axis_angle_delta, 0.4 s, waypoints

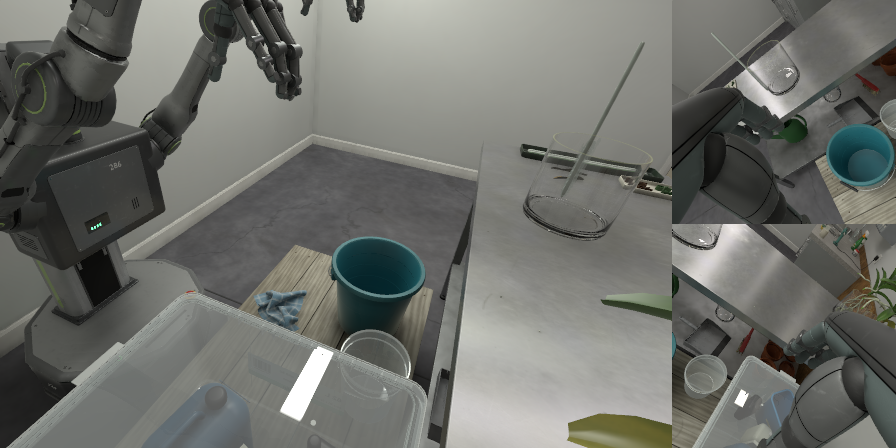R 703 -92 842, 0 0 -100, 100 0 0, 114, tips 18 -13 147, 25 124 148, 5 125 149, -15 125 145, -33 123 122. L 618 380 921, 0 0 -100, -100 0 0, 114, tips 18 13 147, 25 -124 148, 5 -124 149, -15 -125 145, -33 -123 122. Camera 1016 -545 950, -28 79 -55, 92 38 8

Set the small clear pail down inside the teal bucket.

right position: 0.0 0.0 0.1; rotation: 0.87 -0.48 -0.12 0.1
left position: 2.3 -0.8 -1.2; rotation: 0.91 -0.37 0.20 2.5; gripper: 11.1; thumb: 0.0 -0.5 0.1; index: 0.0 0.5 0.1; middle: 0.0 0.6 0.0; ring: 0.0 0.5 0.0; little: 0.0 0.4 0.2
